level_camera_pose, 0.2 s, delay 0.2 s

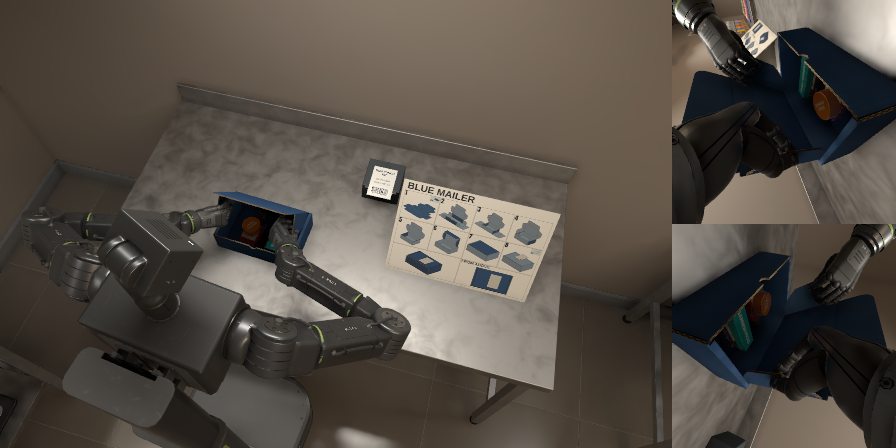R -130 1302 732, 42 55 72, -86 0 50, 0, tips 13 25 104, 17 33 102, 4 36 103, -10 49 100, -23 73 92. L -331 1303 800, 11 55 83, -99 1 13, 0, tips 13 -23 104, 17 -32 101, 4 -36 103, -10 -48 100, -23 -57 92. Base. Camera 1444, 0 87 50, 100 0 0
R468826433542555572414500550000t500500500i500500500m500500500r500500500l500500500 L417826450511555583401501513000t500500500i500500500m500500500r500500500l500500500 B500500500

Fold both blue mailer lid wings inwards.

R467837429539535585409500541000t506532485i497484489m501489493 L415837446522535591403500523000t505469486i497517488m502510493r500501500l500504500
